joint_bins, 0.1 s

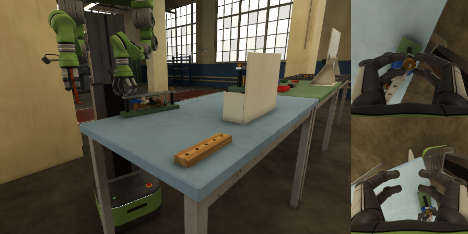R joints 12 -36 88 62 117 151 -68, 423 -268 1021, 0 1 -100, -99 12 0, 35, tips 18 -26 130, 18 25 131, -18 25 131, -18 -25 131. L joints -40 -35 92 44 135 127 -154, 365 -41 967, 0 0 -100, -86 -51 0, 17, tips 18 17 131, 18 -16 130, -18 -16 130, -18 16 130. Torso joints 807. Base. Camera 1320 -308 1118, -83 48 -27, 51 86 -3

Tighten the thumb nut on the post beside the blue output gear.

128 128 128 128 128 128 128 71 128 128 128 128 128 128 128 128 128 128 128 128 128 128 128 128 128 128 128 38 128 128 128 128 128 128 128 128 128 128 128 128 128 128 128 128
